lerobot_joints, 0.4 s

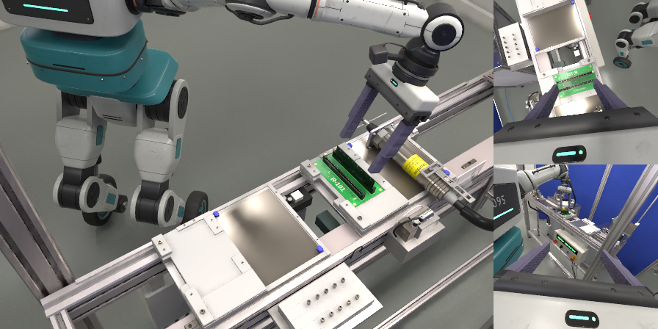R joints 34 40 2 127 -70 85 -27, 361 -98 209, 10 93 -34, 99 -7 10, 128. L joints 126 41 96 54 -117 -100 35, 293 687 96, 21 -28 -94, -81 -59 -1, 88. Torso joints 280. Camera 935 591 747, -64 -13 -75, -21 98 1
{"right_j1.pos": 34.1, "right_j2.pos": 39.6, "right_j3.pos": 1.5, "right_j4.pos": 127.1, "right_j5.pos": -69.6, "right_j6.pos": 84.5, "right_j7.pos": -26.8, "right_grip.pos": 100, "left_j1.pos": 125.8, "left_j2.pos": 41.1, "left_j3.pos": 95.9, "left_j4.pos": 54.2, "left_j5.pos": -117.4, "left_j6.pos": -99.9, "left_j7.pos": 34.8, "left_grip.pos": 69, "t1.pos": 280.2}

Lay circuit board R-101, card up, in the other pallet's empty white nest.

{"right_j1.pos": 34.1, "right_j2.pos": 39.6, "right_j3.pos": 1.5, "right_j4.pos": 127.1, "right_j5.pos": -69.6, "right_j6.pos": 84.5, "right_j7.pos": -26.9, "right_grip.pos": 100, "left_j1.pos": 120.7, "left_j2.pos": 27.1, "left_j3.pos": 93.5, "left_j4.pos": 67.4, "left_j5.pos": -119.4, "left_j6.pos": -89.1, "left_j7.pos": 25.5, "left_grip.pos": 16, "t1.pos": 280.2}
